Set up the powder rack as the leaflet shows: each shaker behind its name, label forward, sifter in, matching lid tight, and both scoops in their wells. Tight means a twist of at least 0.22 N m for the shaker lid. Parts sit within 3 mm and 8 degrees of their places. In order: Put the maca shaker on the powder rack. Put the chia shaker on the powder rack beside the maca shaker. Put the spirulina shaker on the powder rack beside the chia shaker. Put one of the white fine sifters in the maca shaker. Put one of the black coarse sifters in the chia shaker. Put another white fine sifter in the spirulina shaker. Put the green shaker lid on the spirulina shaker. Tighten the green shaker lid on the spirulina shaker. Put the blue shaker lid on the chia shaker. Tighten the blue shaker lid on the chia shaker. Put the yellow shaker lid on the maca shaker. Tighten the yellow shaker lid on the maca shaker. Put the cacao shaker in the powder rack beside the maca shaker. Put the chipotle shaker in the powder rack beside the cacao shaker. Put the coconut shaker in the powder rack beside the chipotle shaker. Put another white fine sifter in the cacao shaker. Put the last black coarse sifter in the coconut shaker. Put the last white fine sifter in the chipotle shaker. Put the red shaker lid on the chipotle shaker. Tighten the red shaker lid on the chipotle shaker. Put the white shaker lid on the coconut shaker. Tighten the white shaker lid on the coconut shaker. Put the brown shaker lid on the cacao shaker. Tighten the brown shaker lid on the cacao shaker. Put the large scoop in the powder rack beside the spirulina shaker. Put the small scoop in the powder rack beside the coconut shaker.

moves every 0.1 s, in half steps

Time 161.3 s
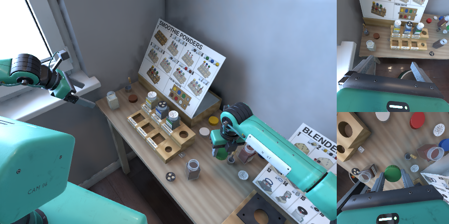C549 R552676353500600501599500515047e603622275 L428643393553579533553500415110e309598350

R457442546498488501500
R445456555499488498500
R438472559499488498500e464484585
R436482560500490500500
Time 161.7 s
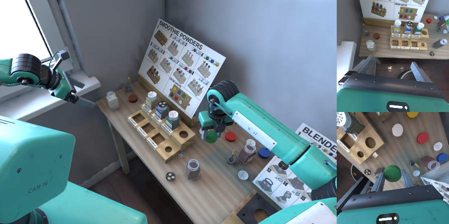C549 R541666365500600499597500524047e596618291 L428643393553579533553500415110e309598350

R437488562502490501500
R433490563502490501500
R436492560500490500500
R437492557500490500500
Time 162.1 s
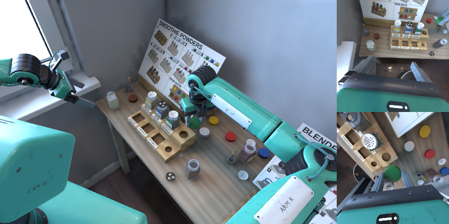C549 R526664379500600499595500531047e586617308 L428643393553579533553500415110e309598350

R443492554502490499500
R452494549502492499500
R458496541502492499500
R460498536502494501500
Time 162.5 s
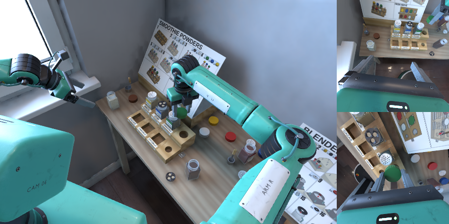C549 R515663391500600499593500538047e575616320 L428643393553579533553500415110e309598350

R467506530502494501500
R475514522
R485520513500498500500
R493520504
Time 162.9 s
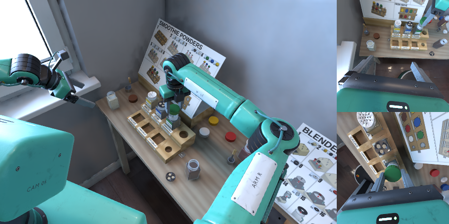C549 R509666397500600500591500541047e569617325 L428643393553579533553500415110e309598350

R498516499
R501508498
R501502498
hold
